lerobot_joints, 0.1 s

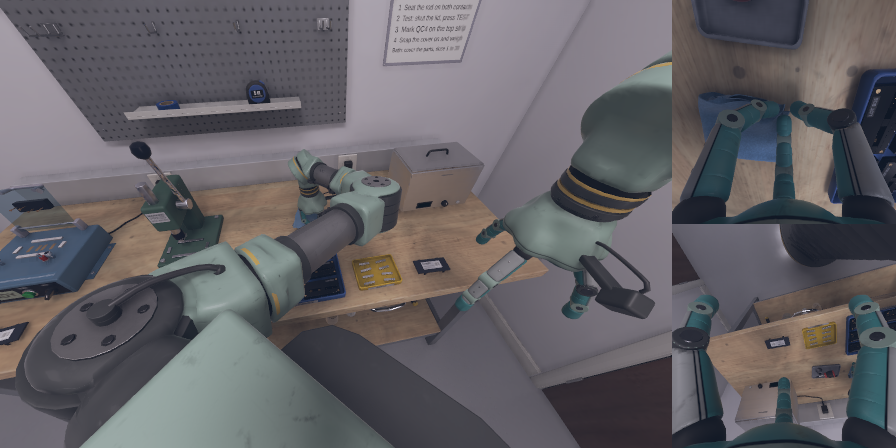R joints 106 24 -79 117 -111 122 143, 378 -63 297, 0 0 -100, 0 100 0, 142, tips 0 -82 147, 71 41 147, -71 41 147. L joints 80 -12 98 87 -47 -98 27, 510 413 22, 5 -6 -100, -29 -96 4, 11, tips 0 17 147, 13 -7 147, -7 -4 147. Torso joints 458. Camera 94 46 595, 57 39 -72, 56 -83 0
{"right_j1.pos": 105.8, "right_j2.pos": 24.0, "right_j3.pos": -78.9, "right_j4.pos": 116.6, "right_j5.pos": -111.4, "right_j6.pos": 122.4, "right_j7.pos": 143.4, "right_grip.pos": 100, "right_thumb_x.pos": 0.0, "right_thumb_y.pos": -81.8, "right_thumb_z.pos": 146.7, "right_index_x.pos": 70.7, "right_index_y.pos": 40.8, "right_index_z.pos": 146.7, "right_middle_x.pos": -70.7, "right_middle_y.pos": 40.8, "right_middle_z.pos": 146.7, "left_j1.pos": 80.2, "left_j2.pos": -12.1, "left_j3.pos": 98.2, "left_j4.pos": 86.5, "left_j5.pos": -47.1, "left_j6.pos": -98.1, "left_j7.pos": 26.6, "left_grip.pos": 7, "left_thumb_x.pos": 0.0, "left_thumb_y.pos": 16.8, "left_thumb_z.pos": 146.8, "left_index_x.pos": 13.3, "left_index_y.pos": -7.3, "left_index_z.pos": 146.9, "left_middle_x.pos": -7.0, "left_middle_y.pos": -3.9, "left_middle_z.pos": 146.8, "t1.pos": 457.7}

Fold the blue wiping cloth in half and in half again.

{"right_j1.pos": 105.8, "right_j2.pos": 24.0, "right_j3.pos": -78.8, "right_j4.pos": 116.7, "right_j5.pos": -111.4, "right_j6.pos": 122.4, "right_j7.pos": 143.5, "right_grip.pos": 100, "right_thumb_x.pos": 0.0, "right_thumb_y.pos": -81.8, "right_thumb_z.pos": 146.7, "right_index_x.pos": 70.7, "right_index_y.pos": 40.8, "right_index_z.pos": 146.8, "right_middle_x.pos": -70.7, "right_middle_y.pos": 40.8, "right_middle_z.pos": 146.8, "left_j1.pos": 81.1, "left_j2.pos": -12.2, "left_j3.pos": 98.0, "left_j4.pos": 87.1, "left_j5.pos": -47.5, "left_j6.pos": -98.8, "left_j7.pos": 26.6, "left_grip.pos": 7, "left_thumb_x.pos": 0.0, "left_thumb_y.pos": 16.3, "left_thumb_z.pos": 147.0, "left_index_x.pos": 13.0, "left_index_y.pos": -7.3, "left_index_z.pos": 146.9, "left_middle_x.pos": -6.9, "left_middle_y.pos": -3.9, "left_middle_z.pos": 146.8, "t1.pos": 457.7}
